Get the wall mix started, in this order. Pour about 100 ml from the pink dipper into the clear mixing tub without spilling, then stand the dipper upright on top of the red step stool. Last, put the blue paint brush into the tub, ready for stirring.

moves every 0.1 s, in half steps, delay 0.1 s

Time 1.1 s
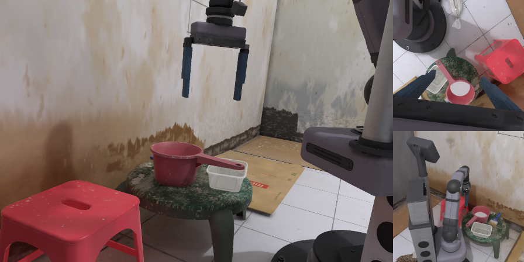C512 R508519437500600500404500471128e582436427

hold
R500502502500498500500
R501508504500496500491
R502520512502490502500
R503532523505484505489
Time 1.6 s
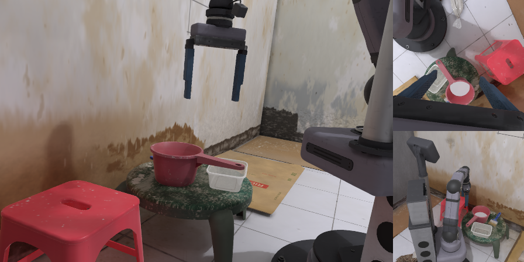C512 R508521437500600500405500468119e582436427

R504546529507476505500
R506556531507470505489
R503558535507468505500
R503556537507468505489
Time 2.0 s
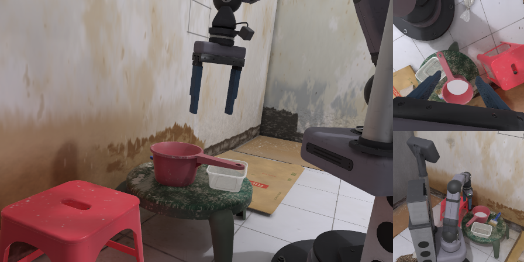C512 R509531444496600505413498451097e583435428

R503558539507468507500
R503560541509468507489
R501560538509468507500
R499560534509470505493
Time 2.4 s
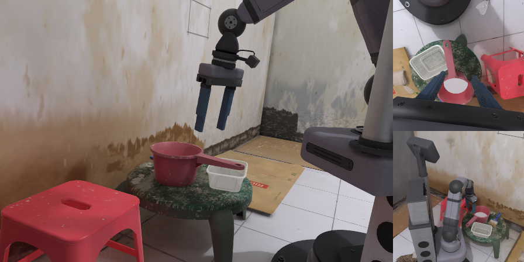C512 R509544452489599509428498431075e582436430

R500556532507472505500
R502546531505474505500
R503532523505482505500
R502520512504490503500
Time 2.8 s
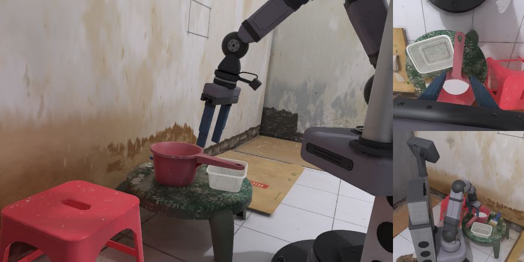C512 R510556459484598510444499417068e578438433

R501510506502494502500
R502504502500498500503
hold
R500500500500502500495
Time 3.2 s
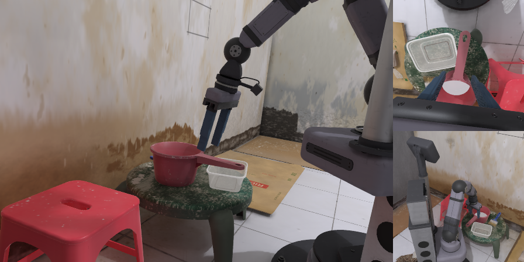C512 R510558460483598511447500415071e578439434

hold
hold
hold
R498504502
R496512501500500500494
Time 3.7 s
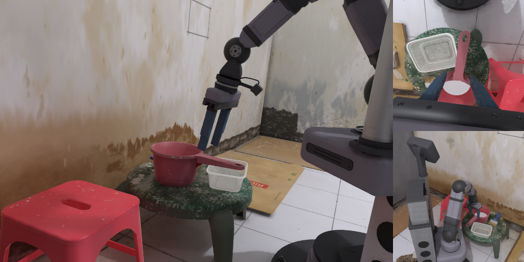C512 R510558460483598511446500416066e578439434

R494526503
R493540505500500500496
R493548507
R491548507
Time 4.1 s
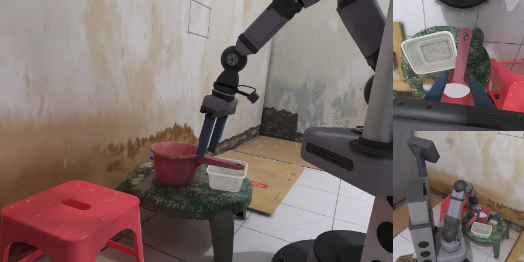C512 R509564461483598511446500416056e574441436

R491540505
R494530503
R496520501
R496510499
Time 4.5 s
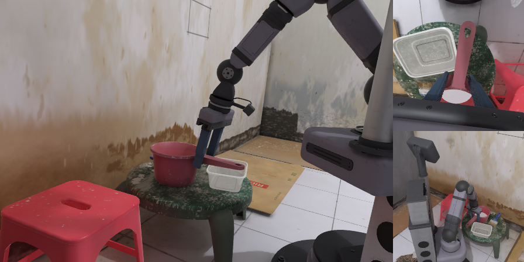C512 R507573462483598511446500416056e568445438

R498504500
hold
hold
R500500500500500500460
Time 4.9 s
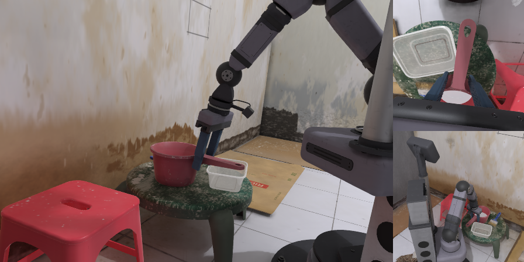C512 R507573462483598511446500416056e566446438

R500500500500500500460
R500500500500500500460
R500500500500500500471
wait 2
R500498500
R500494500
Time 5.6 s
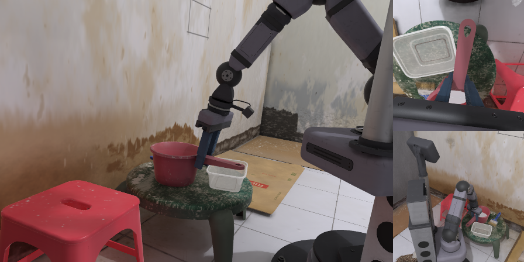C512 R507573462483598511446500416029e566446438

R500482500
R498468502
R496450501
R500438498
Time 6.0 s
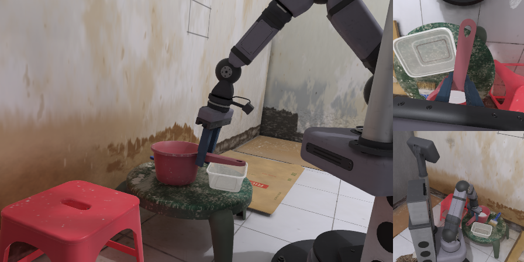C512 R507570462484598510446500416029e568445438

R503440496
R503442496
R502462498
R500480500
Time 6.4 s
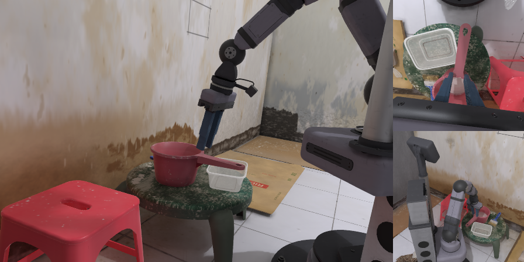C512 R507557462482598511446500416030e576440435

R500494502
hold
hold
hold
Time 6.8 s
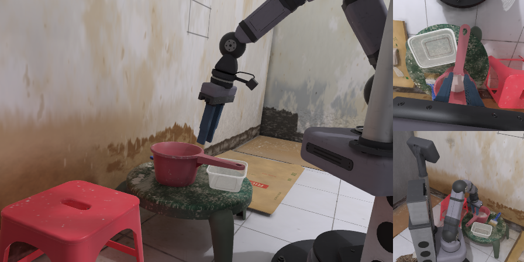C512 R507554462483598511446500416030e577439435

R500500500500500500540
R500500500500500500540
R500500500500500500540
R500500500500500500521
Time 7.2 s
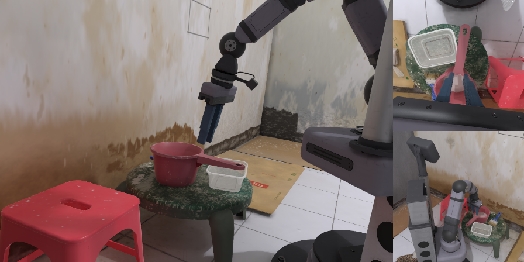C512 R507554462483598511446500416041e577439435

hold
hold
hold
hold
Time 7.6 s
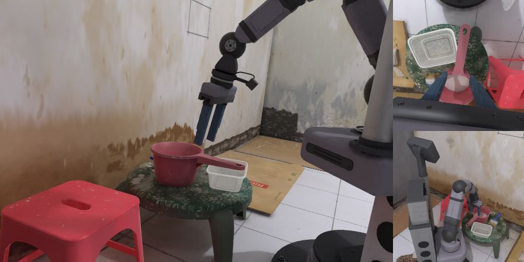C512 R507554462483598511446500416062e577439435

hold
hold
R504506499500500500505
R509514495
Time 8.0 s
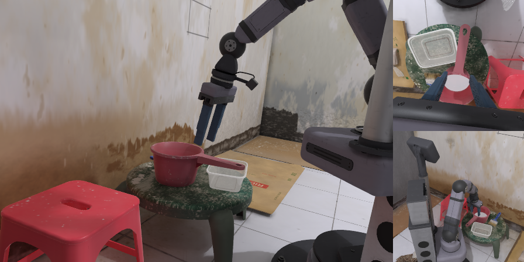C512 R507554462483598511446500416062e577439435

R511530495500500500497
R510544497500500500491
R504556501
R494558503
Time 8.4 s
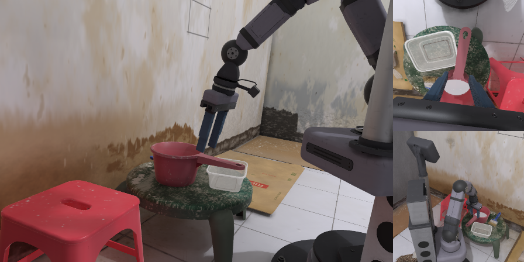C512 R509561461483598511446500416058e575440435

R491550505
R493538505
R496524503
R498512502502500500503
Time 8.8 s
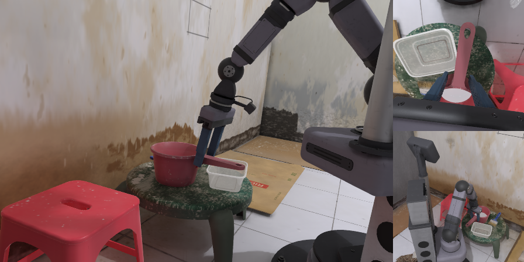C512 R508571462483598511446500416058e568445438

hold
R500502498500500500495
hold
R500500500500500500460
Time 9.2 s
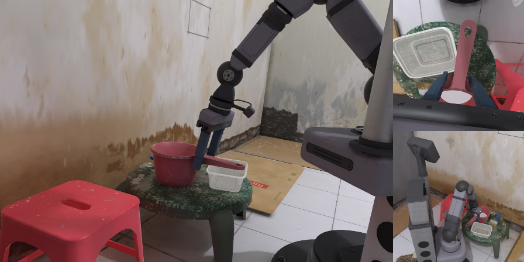C512 R507573462483598511446500416056e567446438

R500500500500500500460
R500500500500500500471
hold
hold
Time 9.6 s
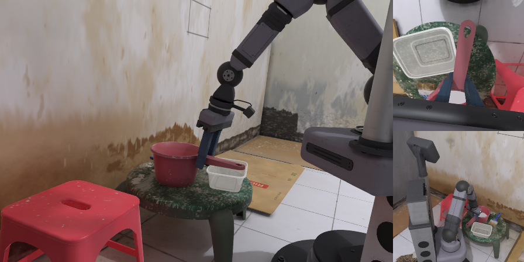C512 R507573462483598511446500416029e567446438

hold
R500498500
R500494500
R500484500
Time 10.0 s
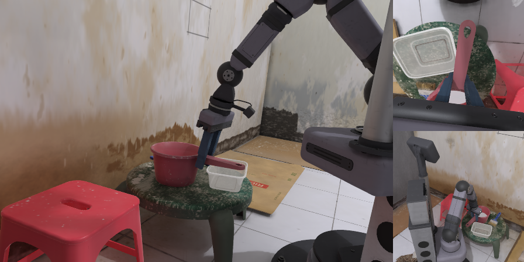C512 R507573462483598511446500416029e567446438

R498470502
R497450504
R500434502
R498432500
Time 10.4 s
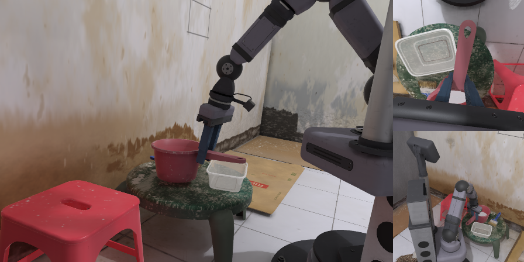C512 R508568462484598511446500416029e570444437

R496442499501500504500
R496460499
R498476500
hold
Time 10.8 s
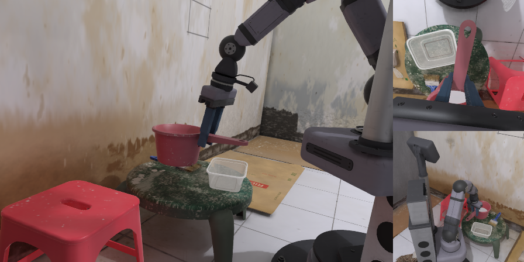C512 R507556462483598510446500416029e576439435

hold
hold
R502496500501500504500
R504492499499502504500
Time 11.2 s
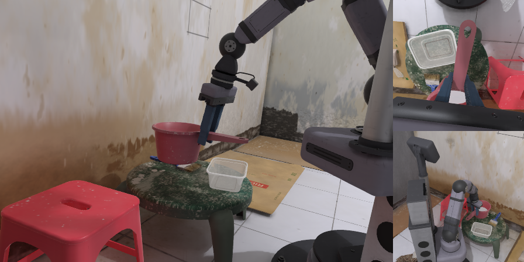C512 R507555462483598510446500416029e577439435

R511488493497506504500
R520484489494508503500
R531480480488512502500
R538476475484516502500
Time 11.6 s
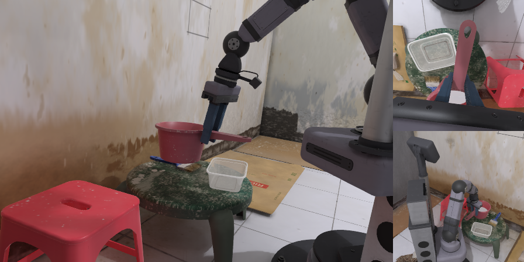C512 R510553460483598508443496418029e580437434

R542476473481518504500
R542476471479518503500
R544478470480518501500
R549482468482518502500
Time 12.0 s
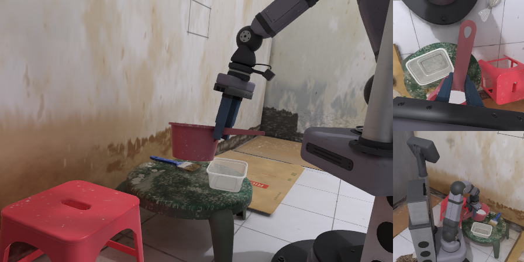C512 R519549454482598495433484427029e588434433

R549486468482518502500
R547490468480518501500
R544492470480518501500
R542492473484516502500
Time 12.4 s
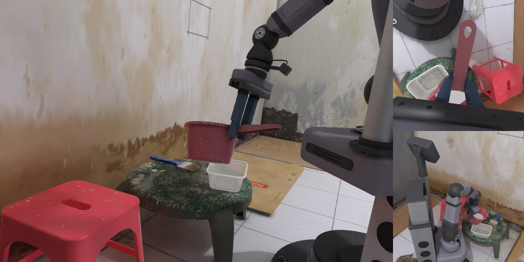C512 R529546447481596481424473441029e597432431

R533494480488514502500
R524496487490510501500
R515496494494506501500
R506496497
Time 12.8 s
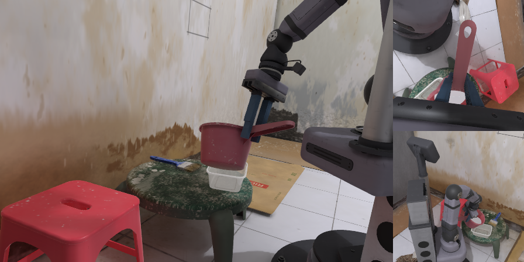C512 R537545442478593472418466453029e602431429

R502496498
R500498500502500500500
hold
hold
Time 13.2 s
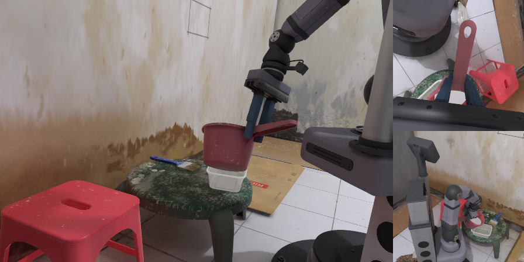C512 R538545441478593471418466454029e602431429

R500496502499500504500
R499494506497500504500
R501494510494502503500
R502492514489500505500
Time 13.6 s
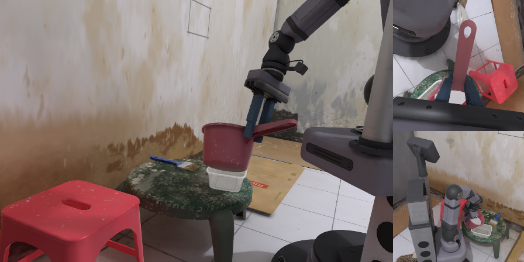C512 R538545442477592469418465455029e602431429

R504490517483500506500
R504488519481500506500
R504488519483502506500
R504488519483502506500
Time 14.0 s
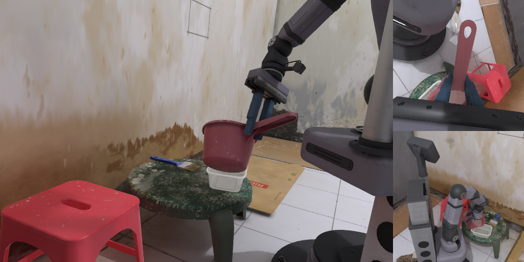C512 R538543445475587457419457460029e598432435

R504488517485500504500
R502488514487500504500
R502488512489500505500
R502490512487500504500
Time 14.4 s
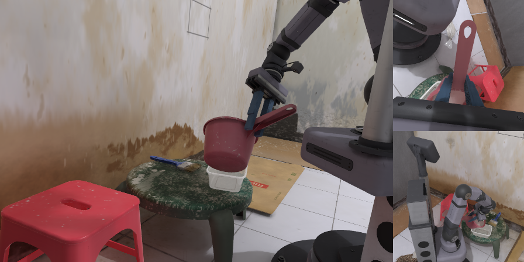C512 R539541448472580446420450466029e595434442

R503490510487500504500
R500490512489500505500
R502490512489500505500
R502490512489500505500
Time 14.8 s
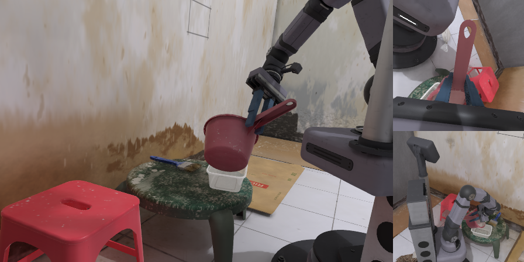C512 R540539451471573439421445472029e593436448

R501490508489502505500
R501492506491502505500
R501494504496500503500
hold
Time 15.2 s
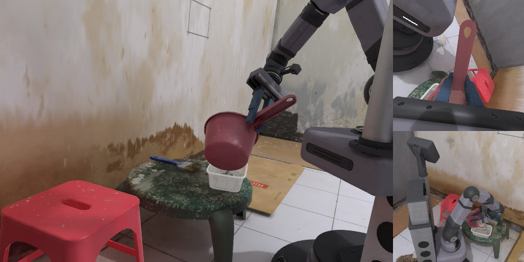C512 R540538453469567433423441477029e592439453

R500498500500500502500
hold
hold
R498500498504500501500
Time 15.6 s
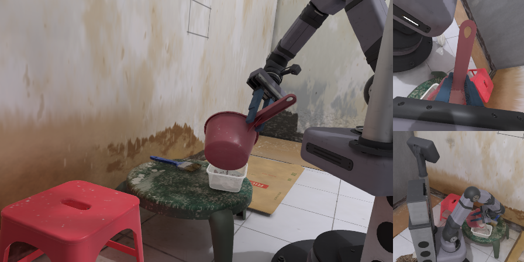C512 R540538453469566432423441477029e592439453

R497506494510500499500
R498512488518500498500
R496514481523500497500
R495514477527498496500
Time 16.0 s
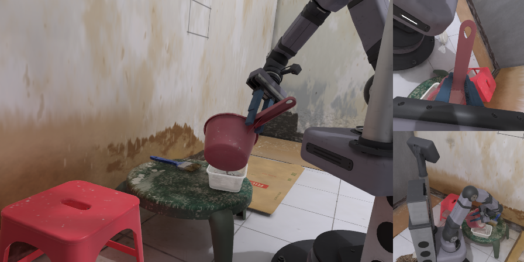C512 R540539451470572437422444473029e593437449

R495514475529498496500
R495514475531500496500
R495512475531500496500
R493510475531498496500
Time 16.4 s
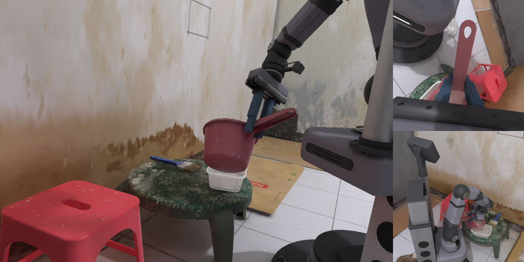C512 R539543446474585455419455462029e597432437

R489508478529494496500
R485508480529492498500
R482508481528488500500
R480506483528486500500
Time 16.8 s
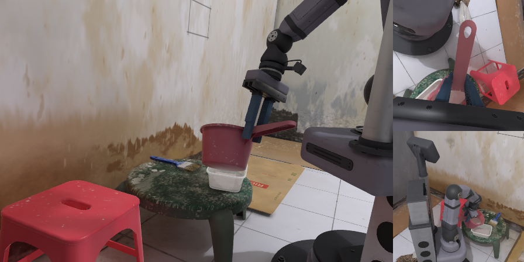C512 R537546441479595475419469451029e602431428

R476506485526486499500
R474506484528486500500
R474506482528484500500
R474504482526484499500
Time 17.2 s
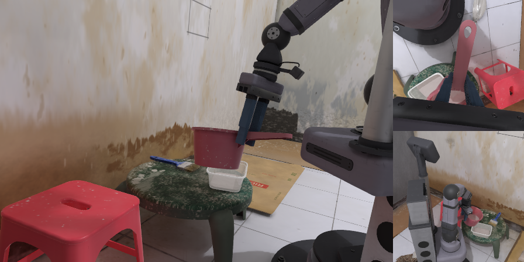C512 R532548437483598494424483437029e601430426

R478504483524488499500
R484504486520490501500
R489502490514492502500
R495500495508496501500
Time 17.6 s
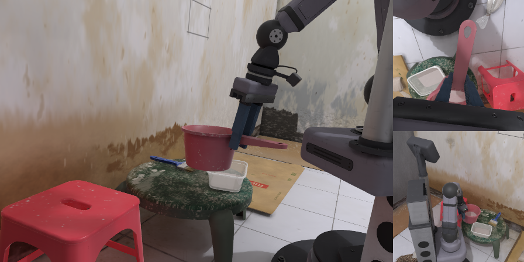C512 R527549434485598511430497428029e597431424

hold
hold
R500496502
hold
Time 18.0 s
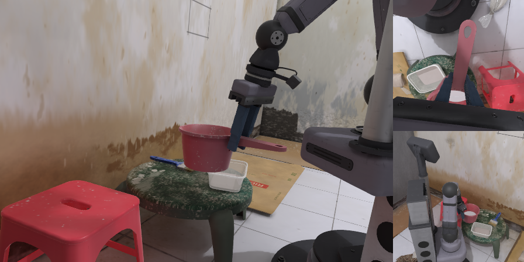C512 R526550433485598513432499427029e596431423

R498498500504500503500
R500498500
R498498500502498500500
R492496499
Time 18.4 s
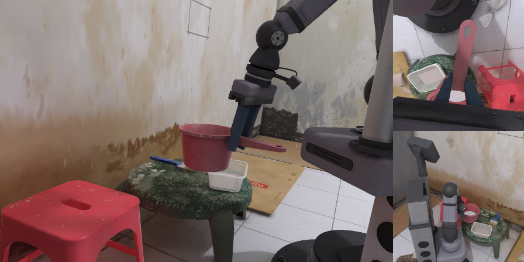C512 R526550433484598514432500427029e596431423

R475498493502492502500
R454498484501484504500
R435500475502476502500
R419500469502470502500
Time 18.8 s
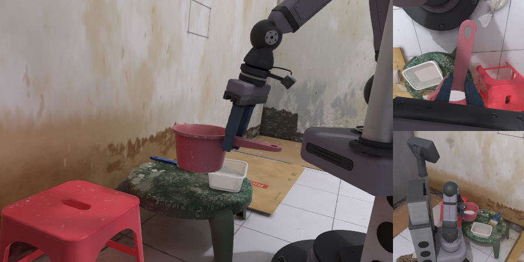C512 R521550431484598513437500422029e592432423

R410500466504466503500
R404494463503466504500
R402492463501466504500
R400492464501466504500
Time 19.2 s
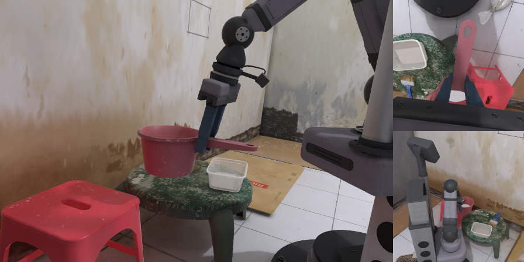C512 R502550424482598509458501409029e578437421

R400496462501466504500
R398496462501466506500
R398496466501466506500
R404500467501466506500
